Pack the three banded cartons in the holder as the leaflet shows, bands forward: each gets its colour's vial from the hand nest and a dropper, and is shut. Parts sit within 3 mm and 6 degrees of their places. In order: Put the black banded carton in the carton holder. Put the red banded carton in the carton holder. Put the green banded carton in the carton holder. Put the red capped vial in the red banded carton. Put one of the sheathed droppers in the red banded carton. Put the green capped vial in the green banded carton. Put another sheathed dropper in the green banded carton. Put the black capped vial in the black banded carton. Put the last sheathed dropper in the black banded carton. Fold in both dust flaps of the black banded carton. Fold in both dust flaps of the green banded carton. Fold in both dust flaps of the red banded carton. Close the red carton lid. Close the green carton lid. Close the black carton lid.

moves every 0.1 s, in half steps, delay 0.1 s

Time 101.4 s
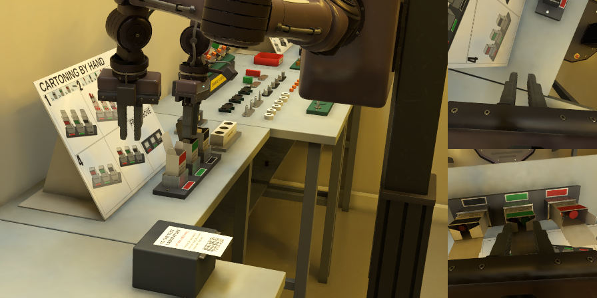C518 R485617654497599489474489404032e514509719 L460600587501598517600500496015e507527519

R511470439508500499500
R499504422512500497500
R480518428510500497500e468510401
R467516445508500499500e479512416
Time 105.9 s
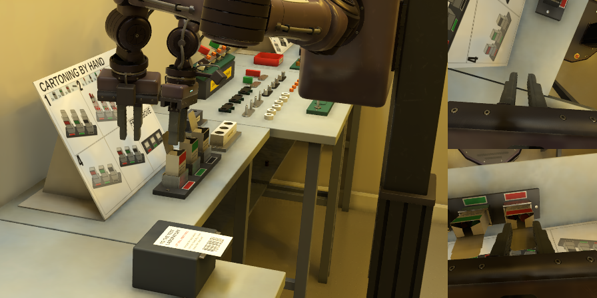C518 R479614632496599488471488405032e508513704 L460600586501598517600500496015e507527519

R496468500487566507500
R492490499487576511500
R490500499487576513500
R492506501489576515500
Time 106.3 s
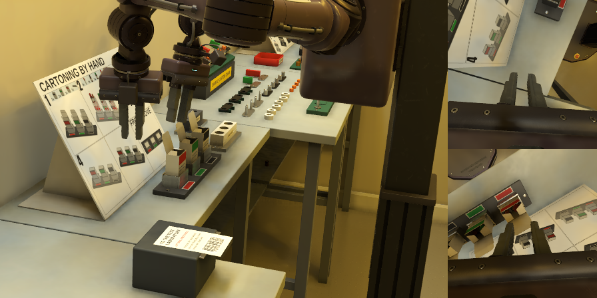C518 R478604632484597484434477429026e510511710 L460599587501598517600500496015e507527519

R494506503491576515500e490510477
R496510504494576518500
R495514506496574518500e485506440
R495516506499566516500e492486427
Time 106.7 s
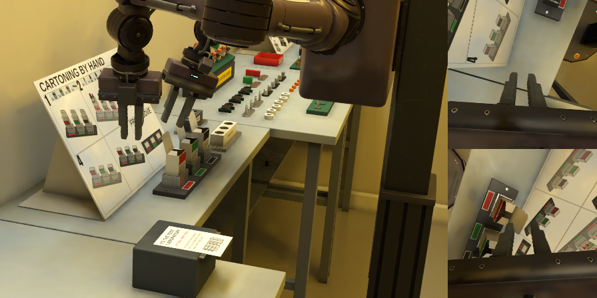C518 R476606633465593492409464478026e508514706 L460599587501598517600500496015e507527519

R495514508501558514500e494488425
R499510506501542510500e499490440
R501508506499528506500e504486454
R503502506500514504500e504488474
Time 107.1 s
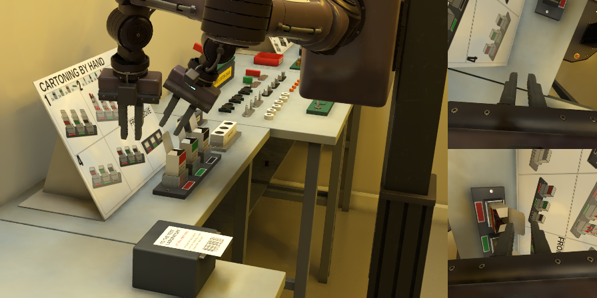C518 R475609633455589509413454517026e507512691 L460599586501598517600500496015e507527519

R504498502500504502500
hold
R502500502
hold
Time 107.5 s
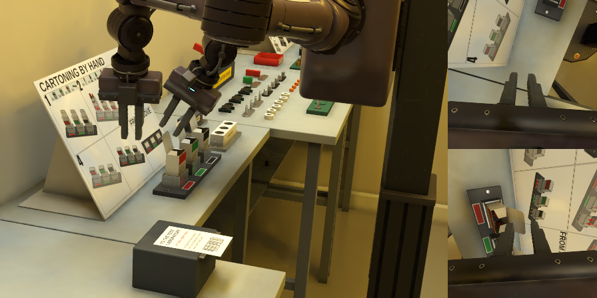C518 R475609634455588512415453523026e507510688 L460599587501598517600500496015e507526519

hold
R500506502
R496514504
R494518503
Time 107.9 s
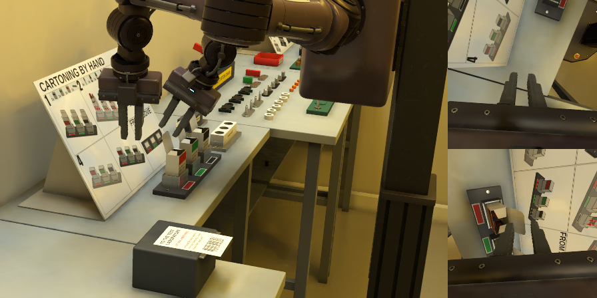C518 R474610634455588512415453523026e507510688 L460599587501598517600500496015e507526519

R494516501500500500500
R496514504
R498510504
R500504502
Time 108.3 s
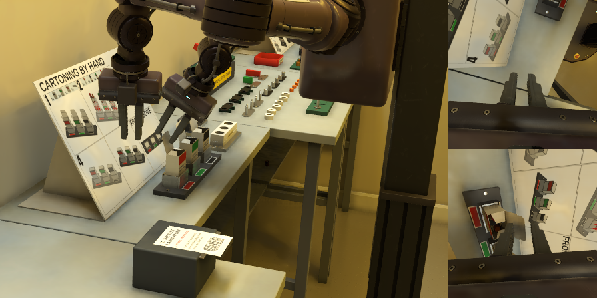C518 R472614635455588513415453523026e506513687 L460599587501598517600500496015e507526519

hold
hold
R502498500500500500481
hold
hold
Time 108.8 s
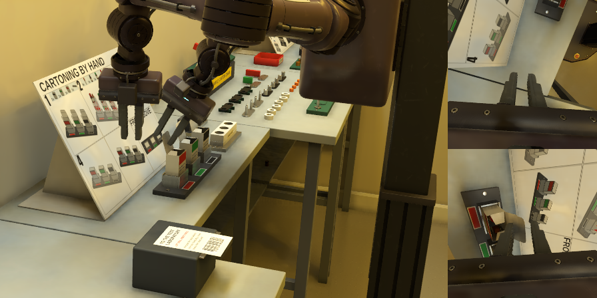C518 R472615634455588513415453523026e506513687 L460599587501598517600500496015e507526519

hold
hold
hold
R504498502500500500512
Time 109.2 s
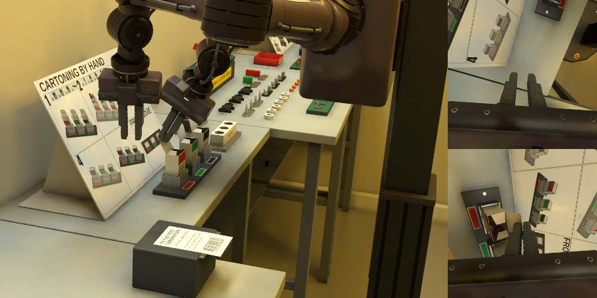C518 R472615634455588513415453523003e506513687 L460599587501598517600500496015e507526519

hold
hold
hold
hold
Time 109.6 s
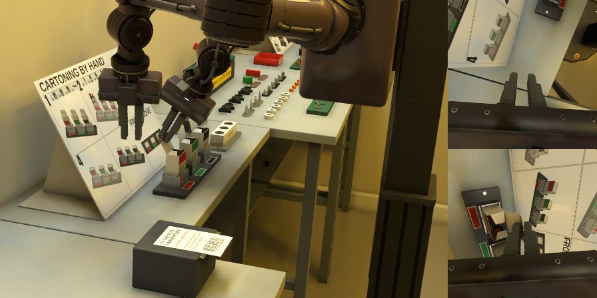C518 R472615635455588513415453523015e506513687 L460599587501598517600500496015e507526519

hold
R502498502498500498500
R506494501495500486500
R510488499492500471500
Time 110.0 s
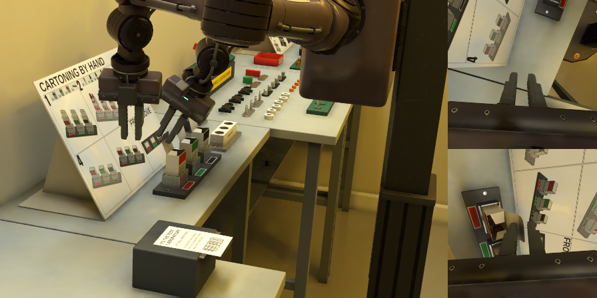C518 R472615635457590512413456523015e506513688 L460599587501598517600500496015e507526519

R510482501489500465500
R508482501489500463500
R506484501489500463500
R504486500489500463500
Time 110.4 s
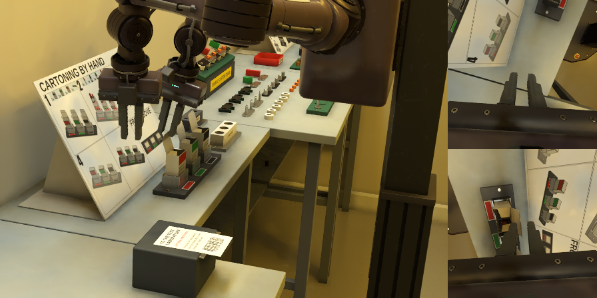C518 R473611634483598505405482525015e506514695 L460599587501598517600500496015e507526519

R498490502491500463500e496512496
R494496503491500463500e495514484
R492504505491500463500e494514471
R492508505491500467500e495508459
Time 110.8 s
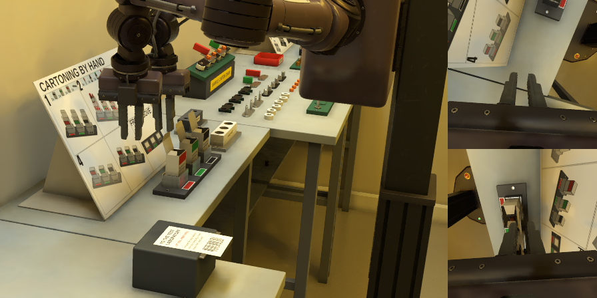C518 R472610635511599498404512526015e505517696 L460599587501598517600500496015e507527519

R496504504494500481500e498502472
hold
R504498502
R504498502500500500500
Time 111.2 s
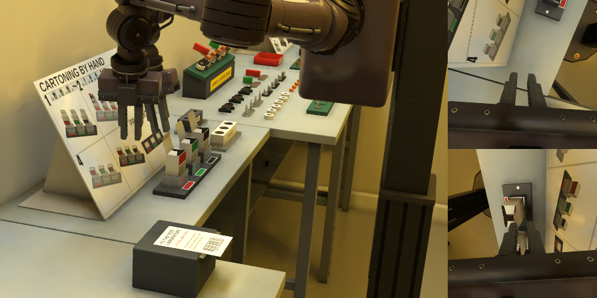C518 R471611635523597494406524525015e505517691 L460599587501598517600500496015e507527519

hold
hold
R504506500
R506512501
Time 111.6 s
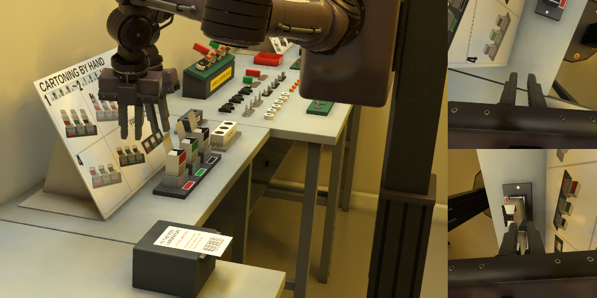C518 R471611635524597494406524525015e505517691 L460599587501598517600500496015e507527519

R508510501
R512508499
R514506499
R514504499500502502500
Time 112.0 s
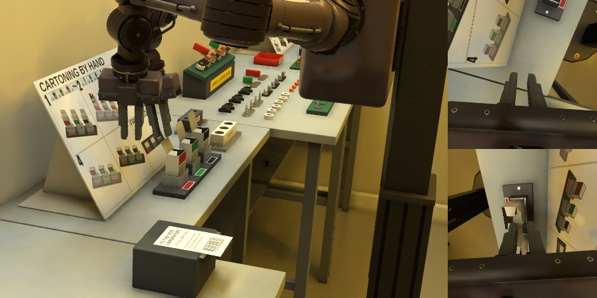C518 R472614634524597494406524525015e504519691 L460599587501598517600500496015e507527519

R514502499501502506500
R516502497503500512500
R516500497506500521500
R518500498508500527500
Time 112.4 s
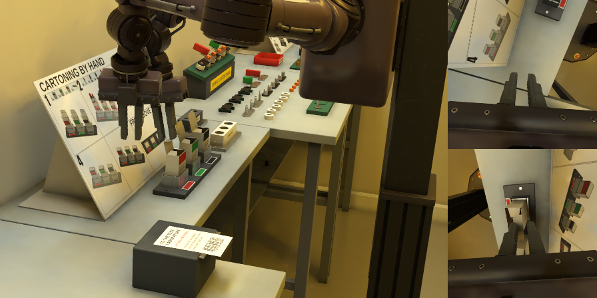C518 R475614634514599497405515526015e505518694 L460599587501598517600500496015e507527519

R516502497506500529500
R514504497506500527500
R514504499508500527500
R512506499508500529500
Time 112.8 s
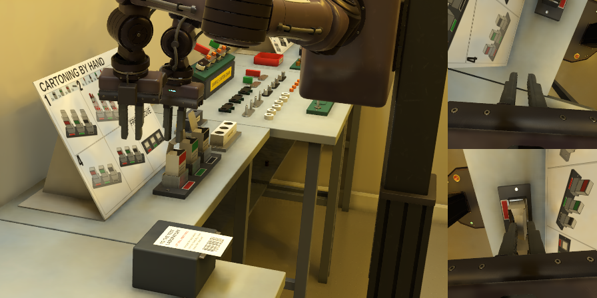C518 R478615633496600501404496527015e505516696 L460599587501598517600500496015e507527519

R510510499508500529500
R510512499508500525500e500492472
R508510501505500514500
R506508501501500506500
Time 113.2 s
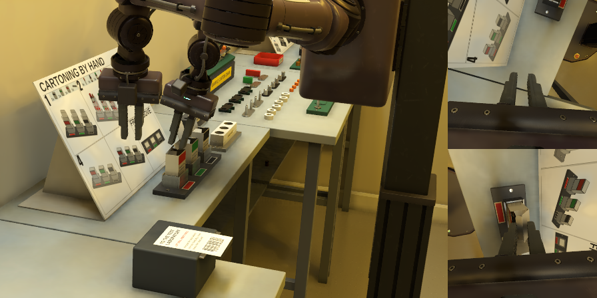C518 R479618632476597507407475526015e506514692 L460599587501598517600500496015e507527519

R504508502
R504508502
R504508500
R506506501
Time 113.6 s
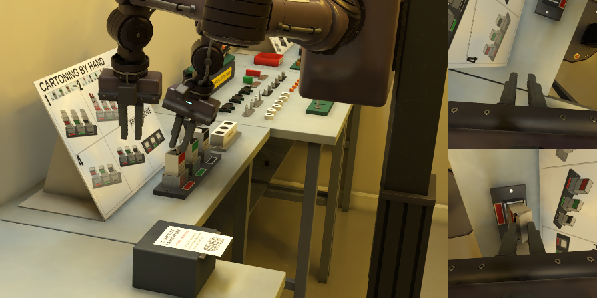C518 R480620632475597507407474526015e505515691 L460599587501598517600500496015e507526519

R510504499
R514502497
R516502497
R516504497
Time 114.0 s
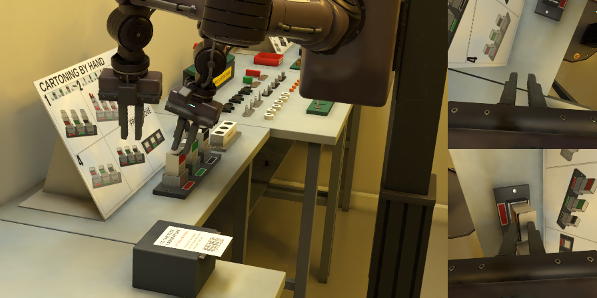C518 R482621632475597507407474526015e505516690 L460599587501598517600500496015e507526519

R512504499
R506504501
R500502502
R498502504
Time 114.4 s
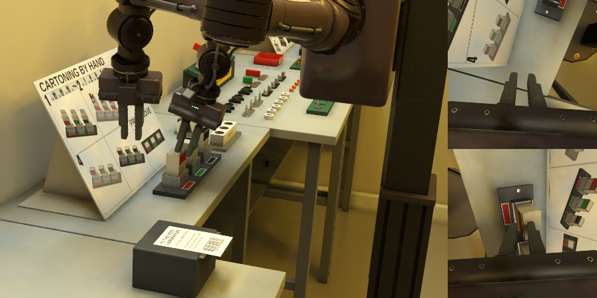C518 R483621631475597507407474526015e505516690 L460599587501598517600500496015e507526519

R498502504
hold
hold
R500476504
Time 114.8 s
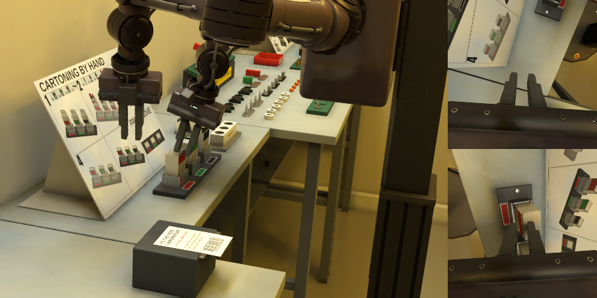C518 R482621632475597507407474526015e505516690 L460599587501598517600500496015e507526519

R499452514502500502511
R500452548503500512500e515460533
R497464582504500520500
R496476592506500523500
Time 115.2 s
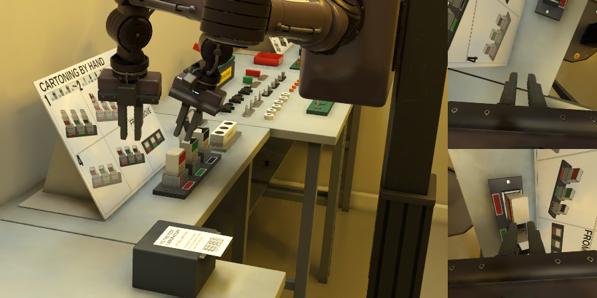C518 R482613639469595509409468525015e507511694 L460600586501598517600500496015e507526519

R497484582506500523500
R499488560505500516500
R499492536503500510500
R500496518
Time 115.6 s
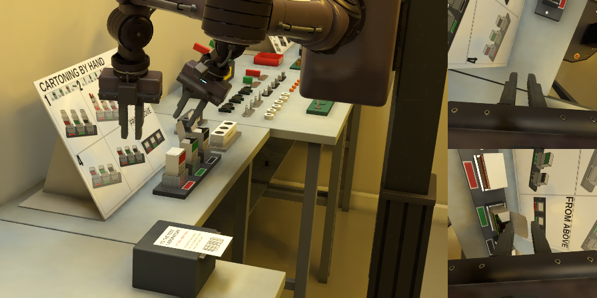C518 R481610654456589511414454524026e511506706 L460599587501598517600500496015e507526519

hold
hold
hold
R498506502
R494514503502500500500
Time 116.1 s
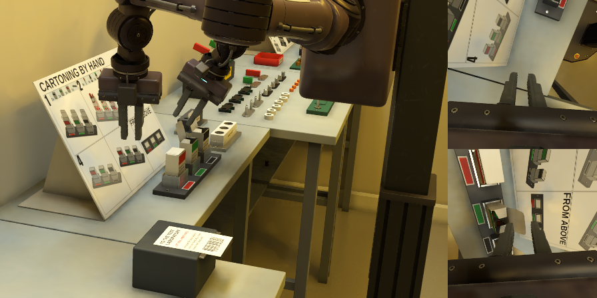C518 R480610656455588512415453523026e511505707 L460599587501598517600500496015e507526519

R494518503e495508492
R494518503e496506496
R496512504
R498510504
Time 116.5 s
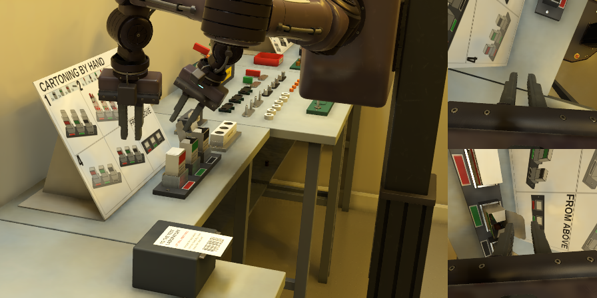C518 R478613656455588513415453523026e510507706 L460599587501598517600500496015e507527519

hold
hold
R502498500498500500481
hold
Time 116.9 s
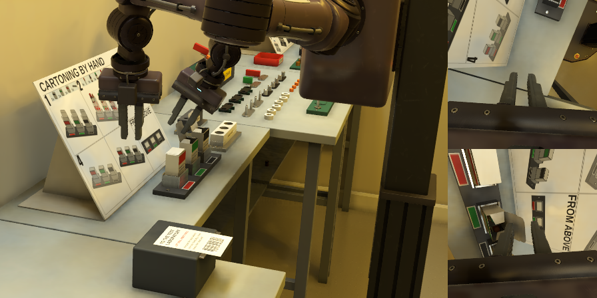C518 R478615656455588513415453523026e510508705 L460599587501598517600500496015e507527519

hold
hold
hold
hold
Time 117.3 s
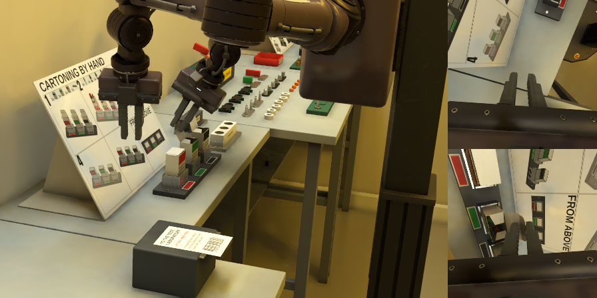C518 R478615656455589512415454523004e510508706 L460599587501598517600500496015e507527519

R504498502500500502511
hold
hold
R502500500
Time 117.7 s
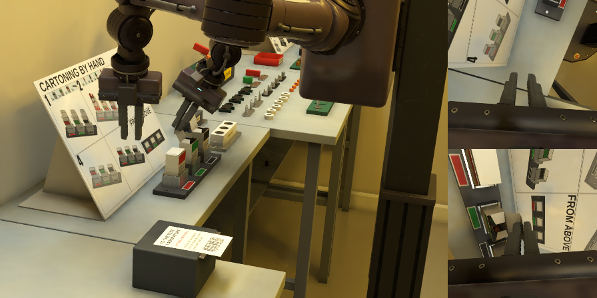C518 R478615656455588512415453523004e510508706 L460599587501598517600500496015e507527519

hold
hold
R504498502500500496500
R506492501497500484500
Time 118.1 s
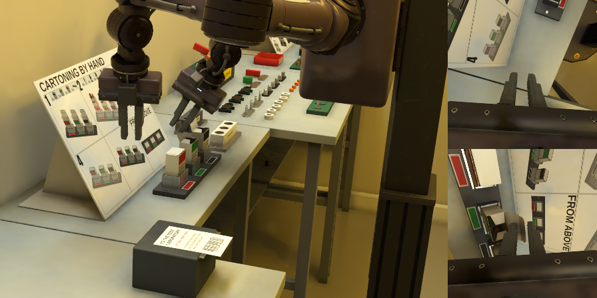C518 R478615656455588512415453523015e510508706 L460599587501598517600500496015e507527519

R508486499492500471500
R510482501489500465500
R510482501489500463500
R506484501489500463500
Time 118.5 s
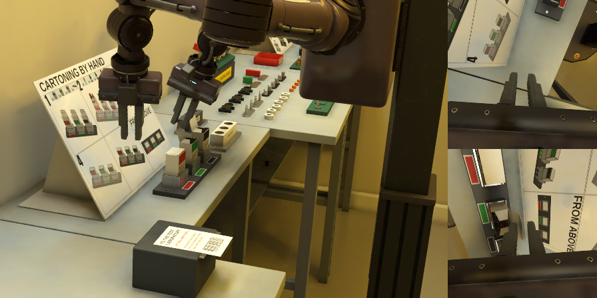C518 R479612656472596508408471525015e512508712 L460599587501598517600500496015e507527519

R502486500489500465500
R498490502489500463500e496506498
R494496503491500463500e489512485
R492504505491500465500
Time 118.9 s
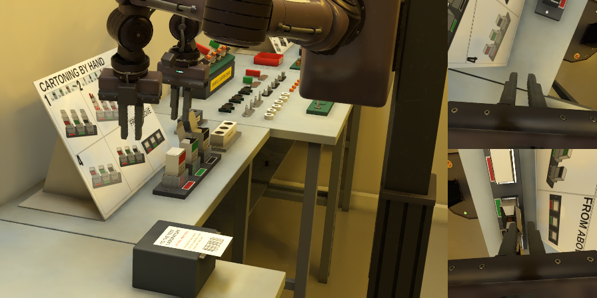C518 R479610656500600500403500526015e512510715 L460599587501598517600500496015e507527519

R492508505491500467500
R494504503494500479500
hold
R506500501
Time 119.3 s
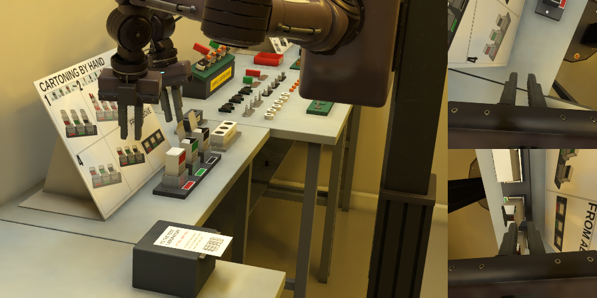C518 R476611657523597494406524525015e509514711 L460599587501598517600500496015e507527519

hold
hold
hold
hold
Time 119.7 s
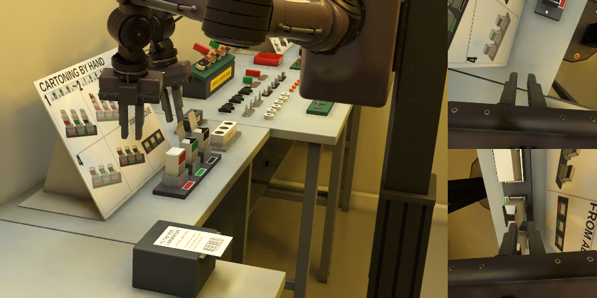C518 R477611657523597494406524525015e509514711 L460599587501598517600500496015e507527519

R502500502
hold
hold
R504504502
R504510500
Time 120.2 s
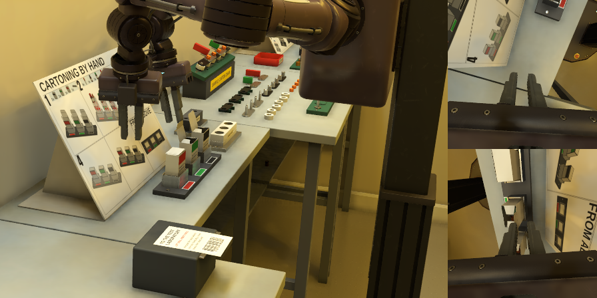C518 R476611657523597494406524525015e509514711 L460599587501598517600500496015e507527519

R508510501
R510508499
R512506499
R514504499
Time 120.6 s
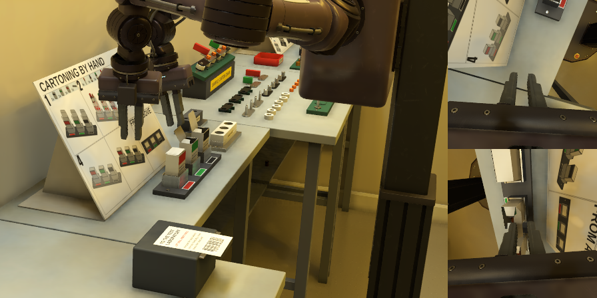C518 R477613656523597494406524525015e509515712 L460599587501598517600500496015e507527519

R516502499501502506500
R516502497503500512500
R516500497504500518500
R516500497508500525500
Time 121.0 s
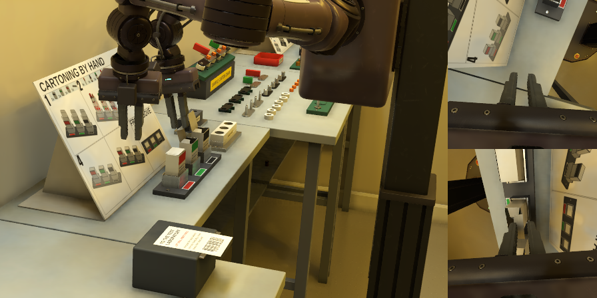C518 R480614656519598495405519526015e510515714 L460599587501598517600500496015e507527519

R516502497508500529500e507484507
R514504497508500529500e506482503
R514506497508500529500
R512506497508500529500
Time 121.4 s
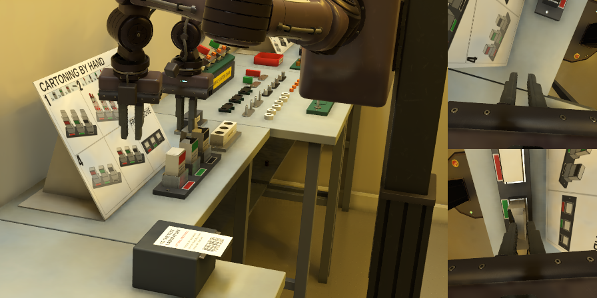C518 R483615655498600501404498526015e511512715 L460599587501598517600500496015e507527519

R510508499508500529500
R510512501506500525500
R508512501505500514500
R506510503
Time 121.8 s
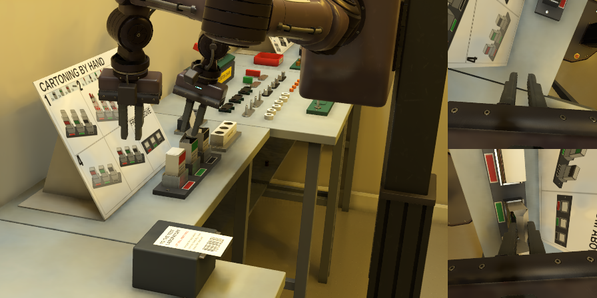C518 R485617654477597506406477526015e511511712 L460599587501598517600500496015e507527519

R504508502
R504508500
R504508500
R506506501
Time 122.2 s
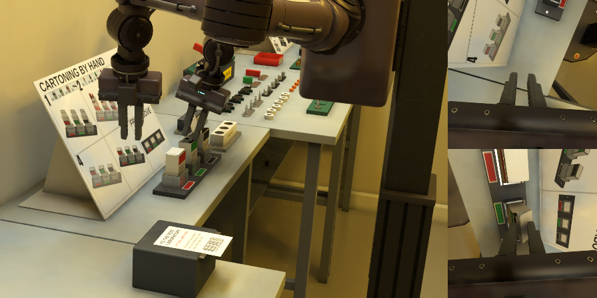C518 R486620654476597507407475526015e510513711 L460599587501598517600500496015e507527519

R510504499
R514502497
R516504497
R516504497
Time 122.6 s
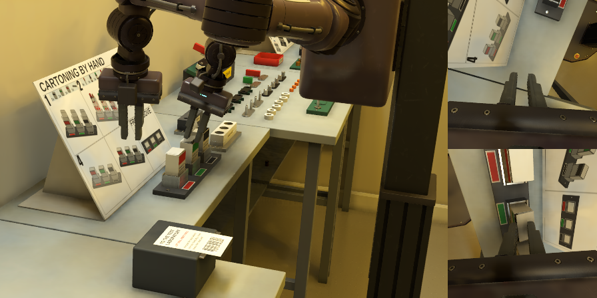C518 R487621654476597507407475525015e509513710 L460599587501598517600500496015e507527519

R512504499
R506504501
R500504502
R496502504
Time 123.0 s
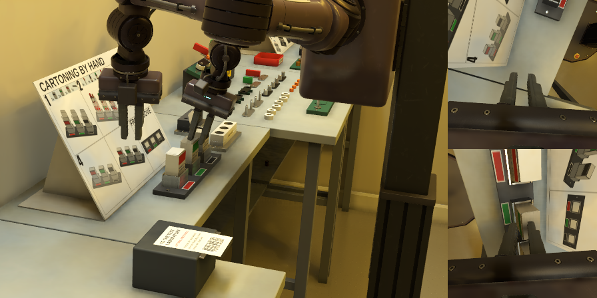C518 R489621653475597507407474525016e509514710 L460599587501598517600500496015e507527519

R498502504
hold
hold
R502476504
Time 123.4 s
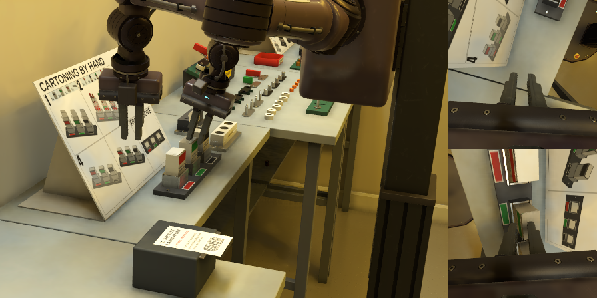C518 R488621653475597507407474525015e509514710 L460599587501598517600500496015e507527519

R501452512500500504511e517468514
R498452548503500512500e529460535
R499466582506500521500e537468555
R498476592506500525500e539478562
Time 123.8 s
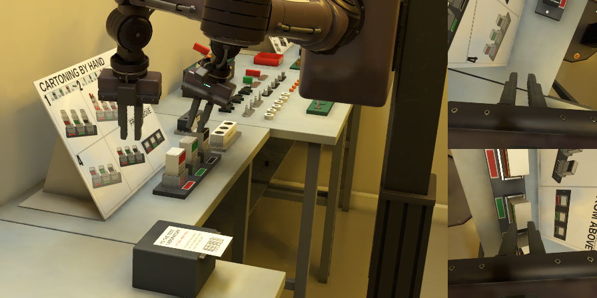C518 R487614658471595508408470525015e513508714 L460600586501598517600500496015e507527519

R497484582506500523500e534486553
R497490560505500514500
R497492536503500508500
R501496516
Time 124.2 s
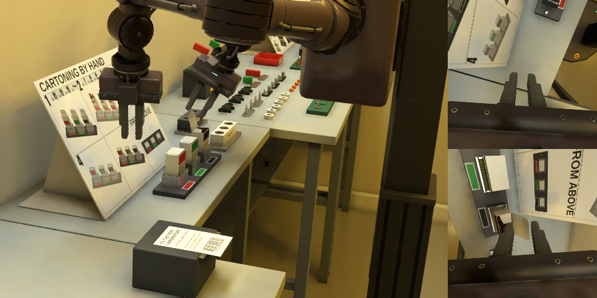C518 R486610675457589512414455524026e520504726 L460599587501598517600500496015e507527519

R503498506502500502500
hold
hold
hold
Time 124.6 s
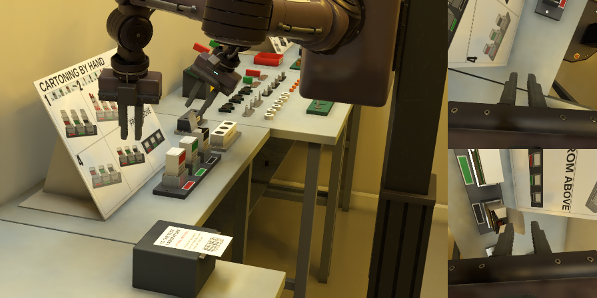C518 R486610677455588513415453523026e522504728 L460599586501598517600500496015e507527519

hold
R498508502
R494514501
R494516503
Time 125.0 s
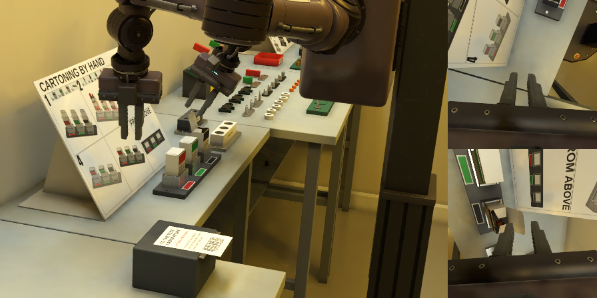C518 R486610678455588513415453523026e521505728 L460599587501598517600500496015e507527519

R494516503
R496514504
R498510502
R498504502
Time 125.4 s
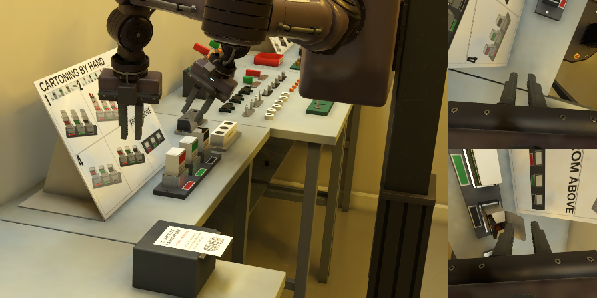C518 R484614678455588513415453523026e520507728 L460599587501598517600500496015e507527519

hold
hold
R504500500500500500480
hold
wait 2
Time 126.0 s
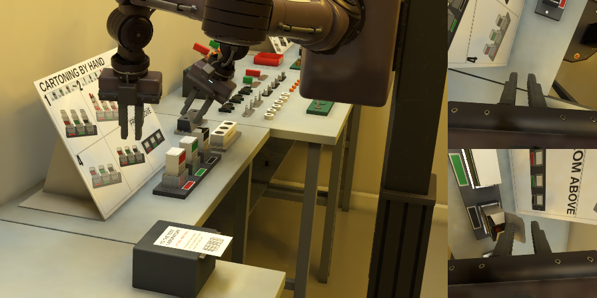C518 R483615678455588513415453523026e519508728 L460599587501598517600500496015e507527519

hold
hold
hold
hold
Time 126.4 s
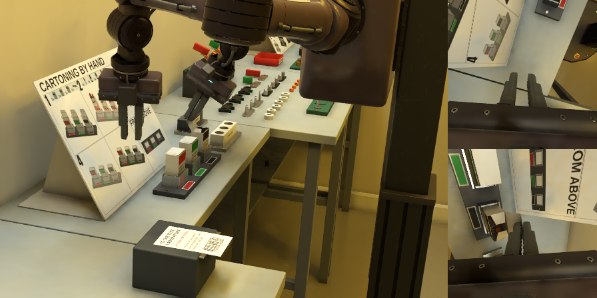C518 R483615678455588513415453523003e519508728 L460599587501598517600500496015e507527519

R502498502500500502513
hold
hold
hold
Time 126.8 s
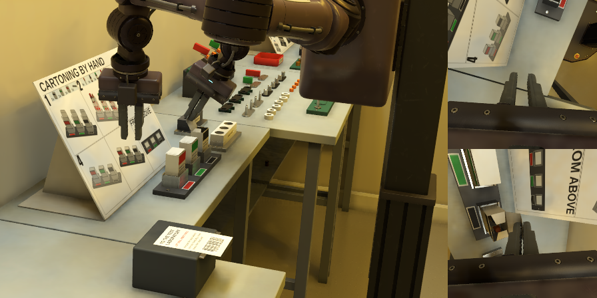C518 R483615678455588513415453523003e519508728 L460599587501598517600500496015e507527519

hold
hold
R504498500498500496500
R506492501495500484500
